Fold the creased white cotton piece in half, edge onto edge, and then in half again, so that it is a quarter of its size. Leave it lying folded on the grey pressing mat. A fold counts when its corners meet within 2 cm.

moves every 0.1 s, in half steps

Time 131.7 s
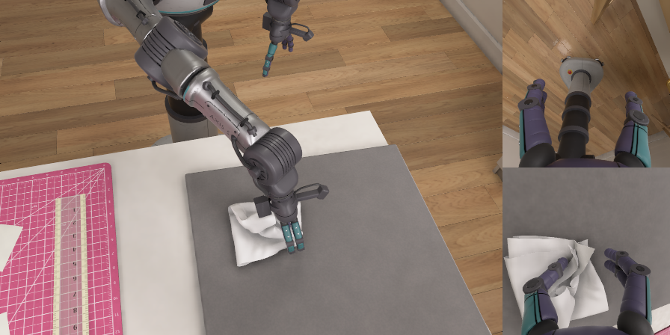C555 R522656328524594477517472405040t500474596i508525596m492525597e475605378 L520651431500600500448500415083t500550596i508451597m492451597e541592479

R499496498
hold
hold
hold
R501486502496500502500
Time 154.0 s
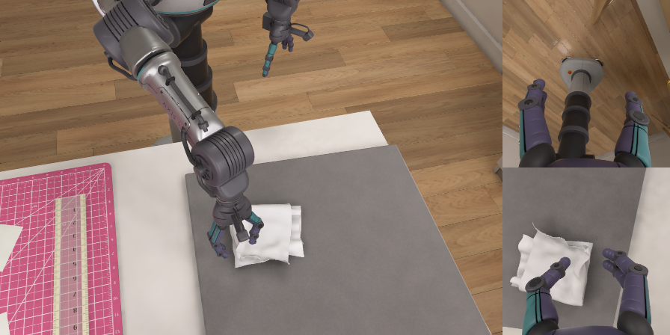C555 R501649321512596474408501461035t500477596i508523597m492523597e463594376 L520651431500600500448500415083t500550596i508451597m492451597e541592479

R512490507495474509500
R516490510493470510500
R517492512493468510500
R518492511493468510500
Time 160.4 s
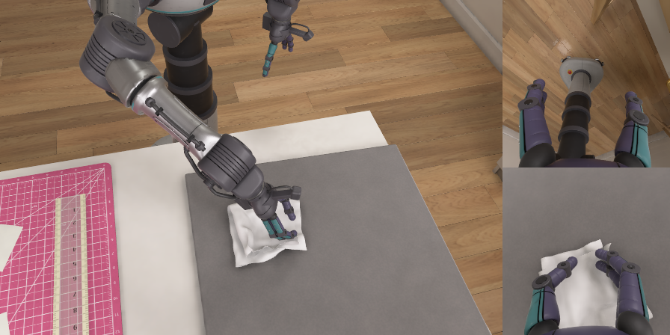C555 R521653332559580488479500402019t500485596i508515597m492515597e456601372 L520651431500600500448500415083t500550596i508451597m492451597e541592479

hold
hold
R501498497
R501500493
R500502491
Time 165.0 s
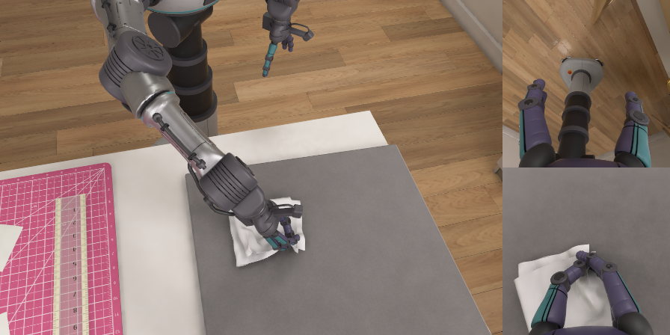C555 R522656327559580488480500402000t500501596i508495596m492504598e461608372 L520651431500600500448500415083t500550596i508451597m492451597e541592479

R500498509
R498498505
hold
hold
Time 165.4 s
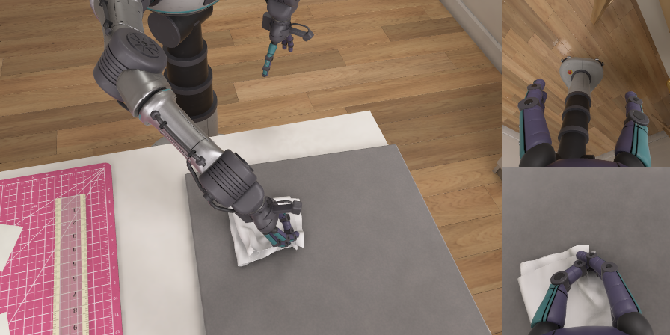C555 R522656328559580488480500402000t500501596i508495596m492504598e460606372 L520651431500600500448500415083t500550596i508451597m492451597e541592479

hold
R502500504
R501500506
R499500507
R499500507
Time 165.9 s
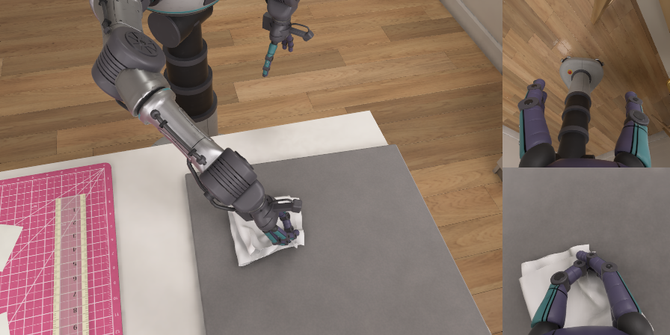C555 R522657329559580488480500402000t500501596i508495596m492504598e459606372 L520651431500600500448500415083t500550596i508451597m492451597e541592479

R501500506
R501500506
R501500506
R501500506
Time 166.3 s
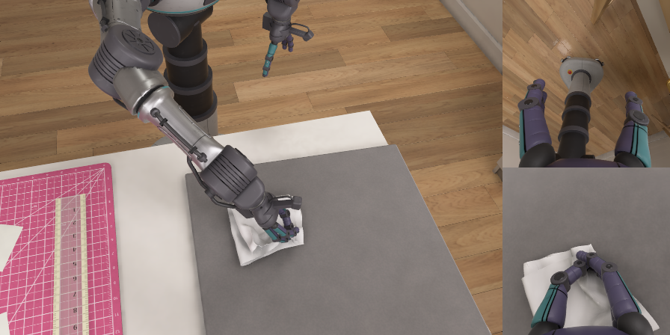C555 R522657330559580488480500402000t500501596i508495596m492504598e459605372 L520651431500600500448500415083t500550596i508451597m492451597e541592479

hold
hold
R500498500
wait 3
R501500497
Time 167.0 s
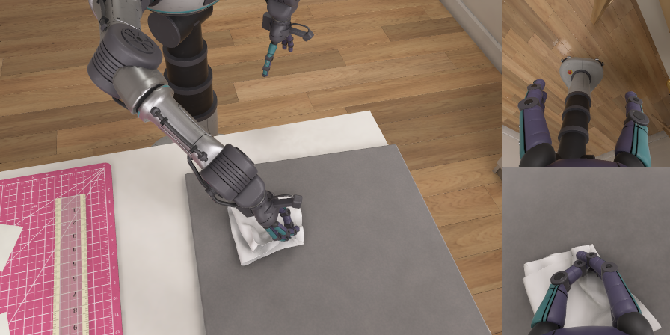C555 R522657331559580488480500402000t500501596i508495596m492504598e459604372 L520651431500600500448500415083t500550596i508451597m492451597e541592479

R501500493
R500502491
R500502491
R501500488
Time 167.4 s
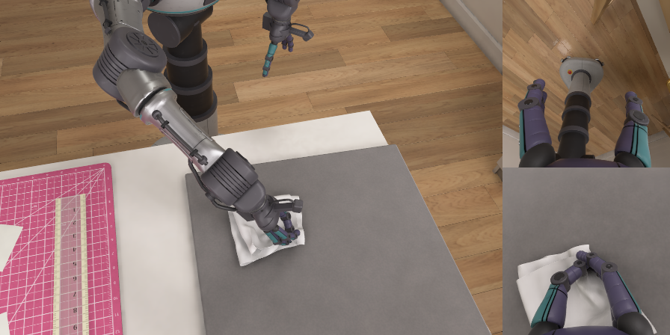C555 R523657329559580488480500402000t500501596i508495596m492504598e460606372 L520651431500600500448500415083t500550596i508451597m492451597e541592479

R501500488
R499500489
R500498491
R500498491
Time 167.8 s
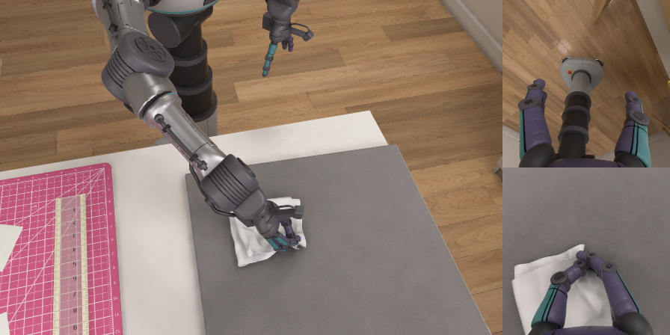C555 R523657326559580488480500402000t500501596i508495596m492504598e463609372 L520651431500600500448500415083t500550596i508451597m492451597e541592479

R500498491
hold
hold
hold
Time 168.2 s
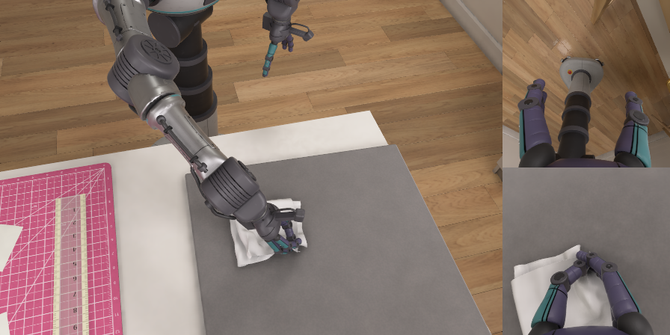C555 R523657325559580488480500402000t500501596i508495596m492504598e464610373 L520651431500600500448500415083t500550596i508451597m492451597e541592479

R500496500
R500494500
R500492500
R500490500
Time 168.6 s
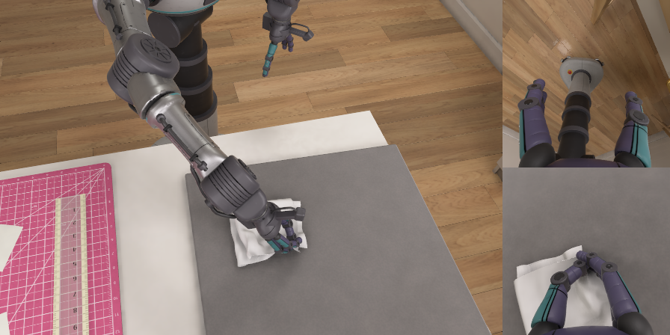C555 R523656325559580488480500402000t500501596i508495596m492504598e464609373 L520651431500600500448500415083t500550596i508451597m492451597e541592479

R502490499
R501492497
R501494497
R502494499
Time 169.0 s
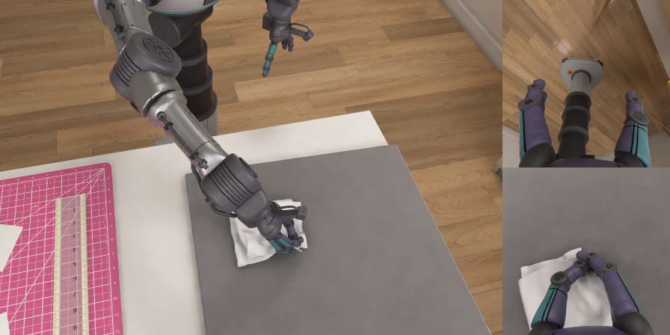C555 R523654325559580488480500402000t500501596i508495596m492504598e465609373 L520651431500600500448500415083t500550596i508451597m492451597e541592479

hold
R500498500
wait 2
R499498503
R500498504
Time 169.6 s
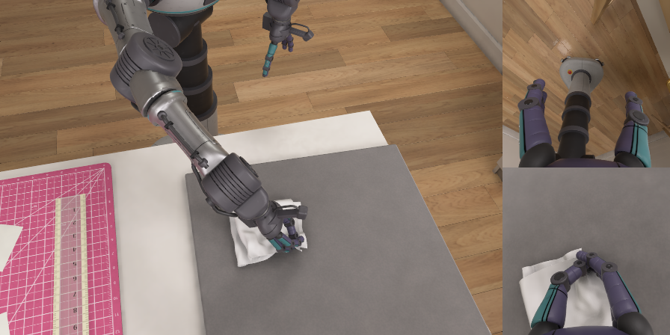C555 R523654325559580488480500402000t500501596i508495596m492504598e465609373 L520651431500600500448500415083t500550596i508451597m492451597e541592479

R499498507
R498498510
R498496510
R500498509
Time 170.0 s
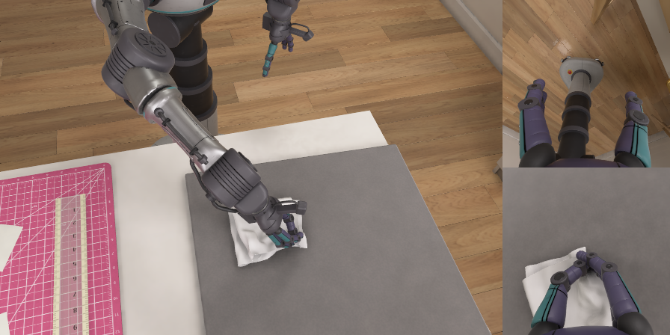C555 R523653326559580488480500402000t500501596i508495596m492504598e462606373 L520651431500600500448500415083t500550596i508451597m492451597e541592479

R500500509
R498500510
R498500510
R499500512
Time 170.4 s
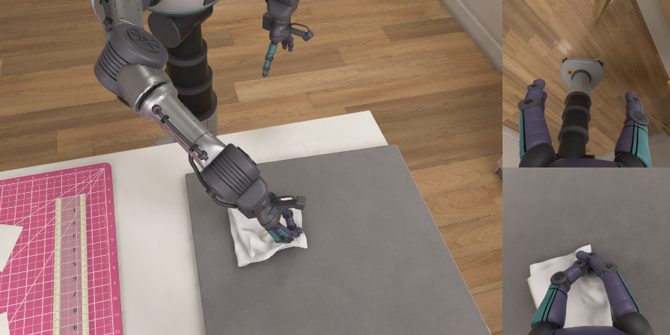C555 R523654329559580488480500402000t500501596i508495596m492504598e460605372 L520651431500600500448500415083t500550596i508451597m492451597e541592479

R500502509e492500497
R501502506e494506496
Re497502499
R501500502
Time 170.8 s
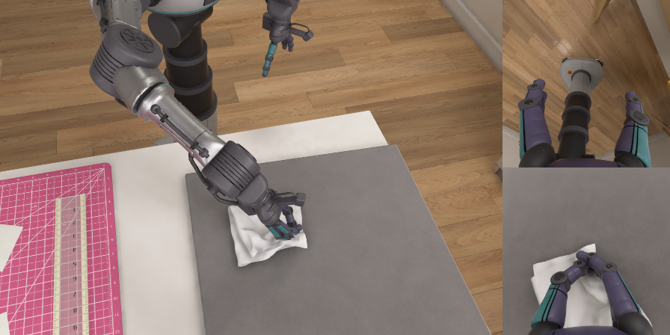C555 R523654330559580488480500402000t500501596i508495596m492504598e459605372 L520651431500600500448500415083t500550596i508451597m492451597e541592479

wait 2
Rt500508496m500491496
R500500500t500500499i500505501m500498498
Rt500484500i500519502m500511499
Rt500474500i500525501m500519499
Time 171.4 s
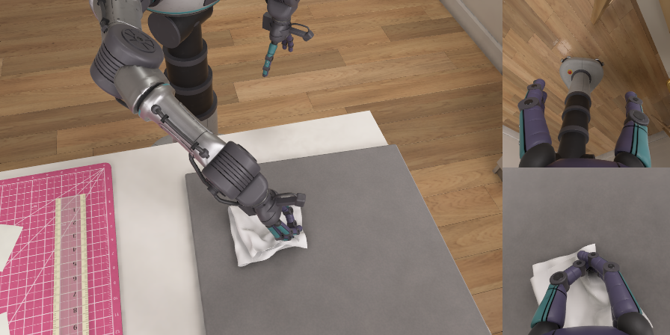C555 R523654330559580488480500402000t500500595i508498596m492506597e459605372 L520651431500600500448500415083t500550596i508451597m492451597e541592479

Rt500473500i500527501m500520499
R500498500t500483499
R500494500t500493500m500506500
R500492500m500502500
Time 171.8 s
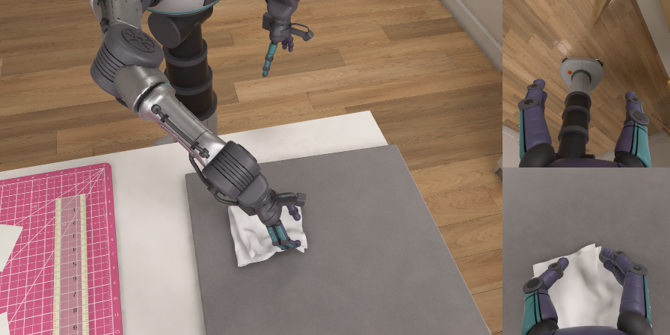C555 R523654330559580488480500402039t500474596i508524597m492525597e459605372 L520651431500600500448500415083t500550596i508451597m492451597e541592479

R498490501
R498490501
R500488500t500501500
R500486500
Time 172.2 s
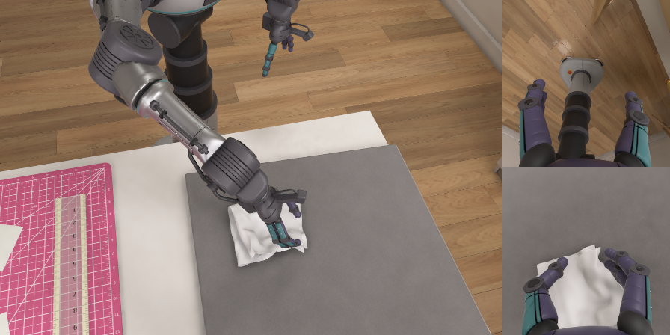C555 R523651330559580488480500402040t500474596i508525597m492525597e459603372 L520651431500600500448500415083t500550596i508451597m492451597e541592479

R500490500
hold
hold
hold
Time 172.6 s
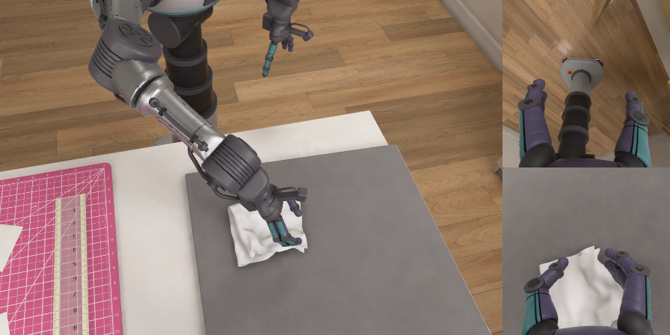C555 R523650330559580488480500402039t500474596i508525597m492525597e459603372 L520651431500600500448500415083t500550596i508451597m492451597e541592479

L504496494495496504500t500496500i500504500m500504500
L509494487491492509500t500493500i500507500m500507500
L512492483490490511500t500490500i500510500m500510500
L512490483488488512500t500490500i500510500m500510500
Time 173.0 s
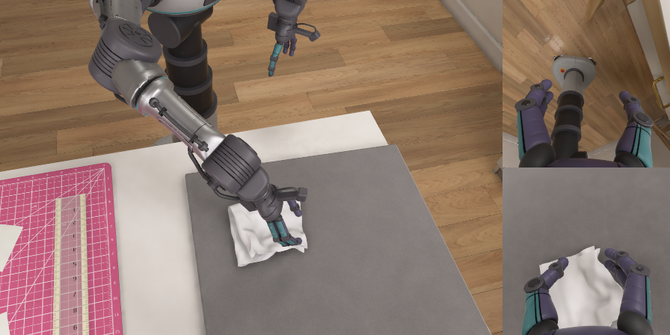C555 R523650330559580488480500402039t500474596i508525597m492525597e459603372 L522650428493600494454491412071t500541596i508460597m492460597e543593481

L515490480486488513500t500491500i500510500m500510500
L516490477487488515500t500493500i500511500m500511500
L517490475485486516500t500494500i500511500m500511500
L518490472483484517500t500495500i500511500m500511500
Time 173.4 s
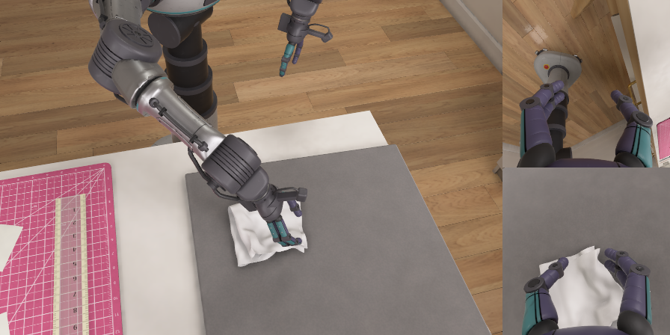C555 R523650330559580488480500402039t500474596i508525597m492525597e459603372 L525648422483597481465477409049t500533596i508472597m492472597e545596483

L518490472484482518500t500494500i500511500m500511500
L518492472482482519500t500493500i500512500m500512500
L520494471482484519500t500492500i500505500m500505500
L521492468482482519500t500492500i500505500m500505500
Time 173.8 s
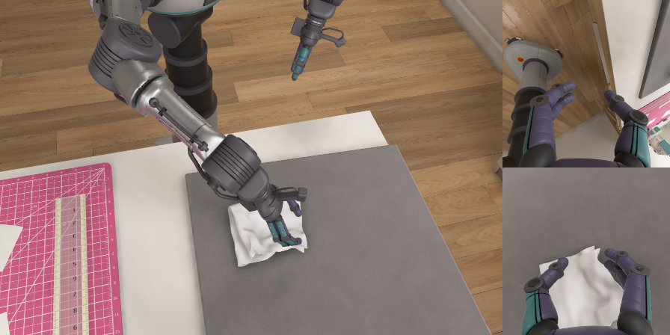C555 R523650330559580488480500402039t500474596i508525597m492525597e459603372 L530646415473590466482461410031t500525597i508482597m492482597e547601485

L522492466481482520500t500491500i500503500m500503500
L522492466481482520500t500494500
L520496467481480520500t500494500
L519498465481480520500t500492497i500507498m500507498
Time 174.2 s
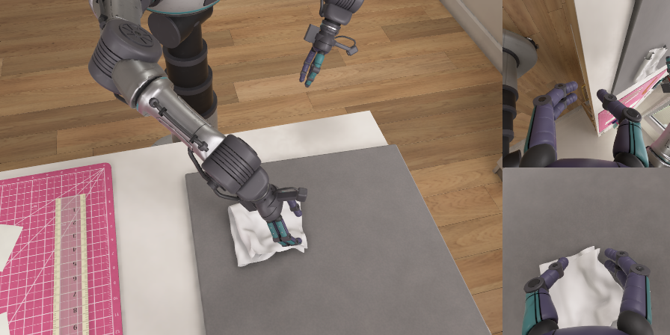C555 R523650330559580488480500402039t500474596i508525597m492525597e459603372 L534644407466579449502446416020t500517596i508485597m492485597e548606485

L519498465481482520500t500497500i500501500m500501500
L520498467481482520500
L520500467481482520500
L518502467481482520500t500501500
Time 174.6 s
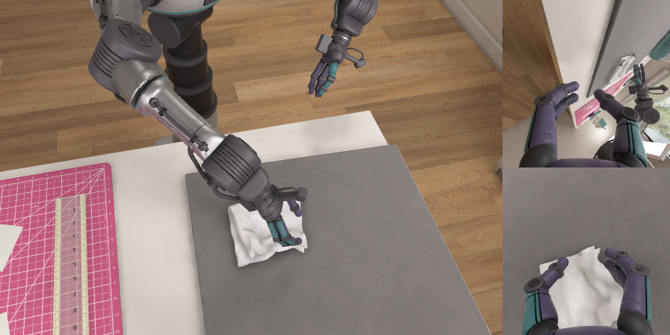C555 R523650330559580488480500402039t500474596i508525597m492525597e459603372 L539644399463564433522437426017t500515596i508487597m492487597e548613483

L516502468481482520500i500499500m500499500
L516502468482482519500
L516502468483482517500
L514502469483484517500
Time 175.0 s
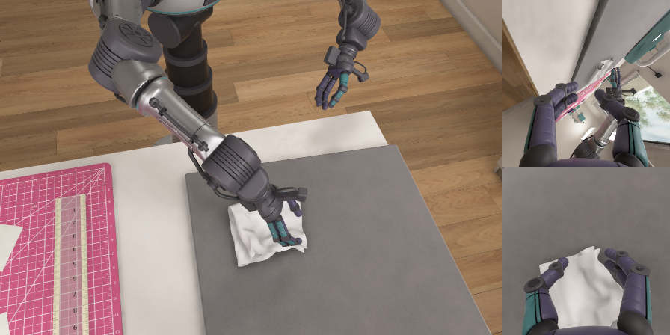C555 R523650330559580488480500402039t500474596i508525597m492525597e459603372 L542644392465549421541432439018t500515596i508486597m492486597e546620481

L513504472483486517500
L510506473485486516500
L511506475487486515500
L511506477488488512500
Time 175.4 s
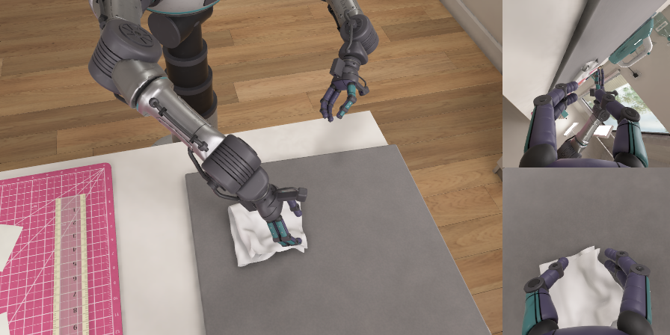C555 R523650330559580488480500402039t500474596i508525597m492525597e459603372 L545646386468536412555432452018t500515596i508486597m492486597e543626477

L509504481489490510500
L508504483491490509500
L504502489494494507500
hold
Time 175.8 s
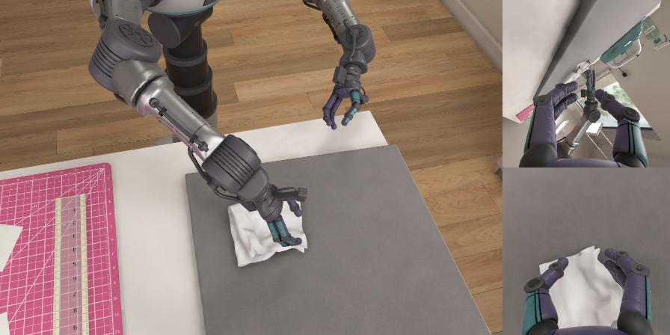C555 R523650330559580488480500402039t500474596i508525597m492525597e459603372 L546646382471529409561433459018t500515596i508486597m492486597e540629474

hold
L501500502
Rt500502500i500498500m500498500
R496500497501506502500t500505500i500495500m500495500
R496498495502514504500t500505500i500492500
R496498495504518503500t500506500i500495500m500495500
